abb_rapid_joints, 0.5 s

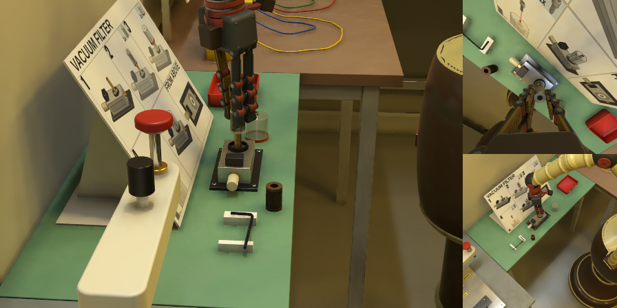R joints -37 20 28 91 -3 48 -20, 475 325 107, -6 -9 -99, 86 -52 0, 24. Torso joints 255. Camera 76 1458 616, 31 -84 -44, -94 -33 -1
MoveAbsJ [-37.1,19.6,28.0,90.7,-2.8,47.5,-19.7], vmax, fine, tool0;
g_MoveTo 24.0;
Set_torso [255.0];

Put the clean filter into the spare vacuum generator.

MoveAbsJ [-37.1,20.6,28.7,90.4,-3.0,46.2,-19.5], vmax, fine, tool0;
g_MoveTo 19.3;
